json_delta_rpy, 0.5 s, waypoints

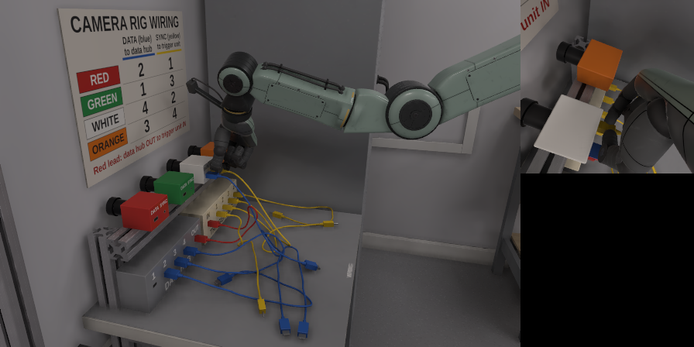R 792 268 163, 20 34 -92, 21 -93 -30, 0, tips 18 43 128, 24 69 132, 8 54 76, -13 51 67. Camera 196 963 512, 53 -77 -36, -83 -56 0

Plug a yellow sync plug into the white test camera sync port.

{"arm": {"position": {"x": -2.8, "y": -1.6, "z": -1.1}, "rotation": {"roll": 0.1, "pitch": -0.3, "yaw": 0.4}, "thumb": {"thumb_x": 0.6, "thumb_y": -0.6, "thumb_z": 0.0}, "index": {"index_x": 0.1, "index_y": 0.9, "index_z": 0.1}, "middle": {"middle_x": 0.0, "middle_y": -0.7, "middle_z": 0.8}, "ring": {"ring_x": 0.0, "ring_y": 0.0, "ring_z": -0.1}}}
